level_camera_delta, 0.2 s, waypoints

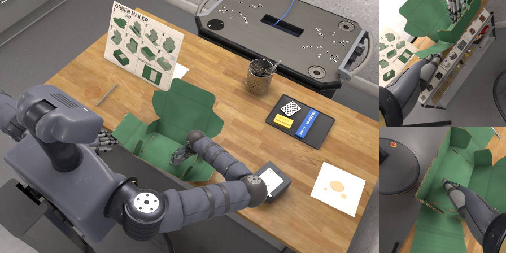R 6 1277 641, 33 91 -26, -70 42 58, 29, tips 55 104 74, 26 141 100, 4 154 102, -18 145 97, -40 123 85. L -395 1301 721, 12 99 7, -86 14 -49, 27, tips 56 -104 75, 27 -141 99, 4 -150 106, -17 -145 98, -40 -123 85. Base. Camera 2063, 0 83 55, 100 0 0

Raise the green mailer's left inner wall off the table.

R503507497494500496496i500502497m500492508r500499501l500501500 L510472516500521500501t500500500i499498498m500497496r500501500l500500500 B500500500
